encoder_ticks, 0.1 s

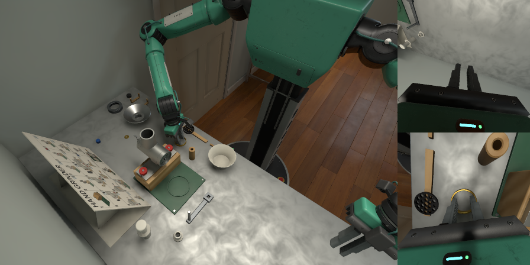R joints 44 55 -78 109 -113 67 123, 442 -244 30, -7 19 -98, 94 34 0, 27. L joints 37 68 -30 112 75 -77 34, 581 396 306, 40 -22 -89, 2 97 -23, 15. Torso joints 821. Base. Camera 890 218 864, -50 -39 -77, -63 77 2
2545,2677,1163,3290,759,2812,3445,27,2468,2822,1707,3322,2897,1170,2434,15,821,0,0,2048

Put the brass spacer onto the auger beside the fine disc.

2537,2670,1160,3276,753,2802,3439,32,2468,2822,1707,3322,2897,1169,2434,15,821,0,0,2048
